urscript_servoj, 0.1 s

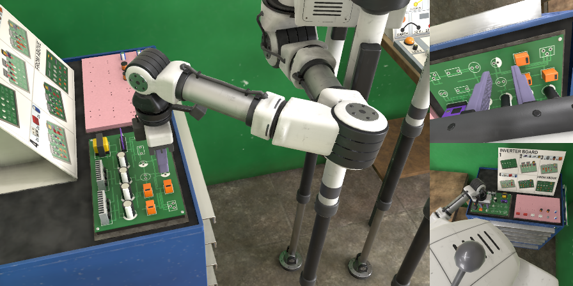R joints -110 96 78 129 -102 -96 -39, 496 255 1030, 0 0 -100, -32 95 0, 31. Torso joints 686. Base. Camera 308 914 1732, 8 -71 -70, -100 -10 -2
servoj([-1.9234, 1.6772, 1.3591, 2.2583, -1.7873, -1.6687, -0.6835])
rq_move(183)
set_torso([0.686])
set_base([0.000, 0.000, 0.0000])

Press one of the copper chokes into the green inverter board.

servoj([-1.8574, 1.6855, 1.3576, 2.2857, -1.7988, -1.6565, -0.7770])
